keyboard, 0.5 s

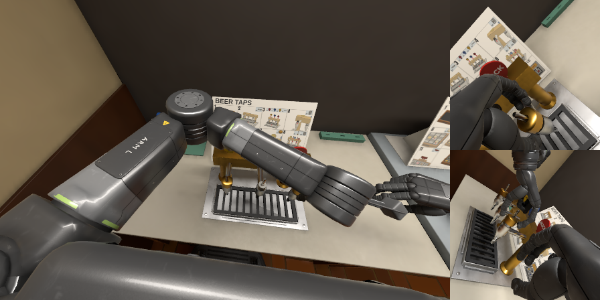R 409 404 129, -36 91 18, -82 -40 41, 26, tips 15 26 124, 24 67 126, 7 68 126, -10 40 66, -21 39 60. L 222 425 181, 0 100 0, -33 0 -95, 46, tips 15 -16 124, 24 -77 125, 7 -78 125, -10 -40 66, -21 -39 60. Base. Head 7 52. Camera 625, 0 80 60, 100 1 0

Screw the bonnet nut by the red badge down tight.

L> x9 thumb 0 -5 0 index 0 5 0 middle 0 5 0
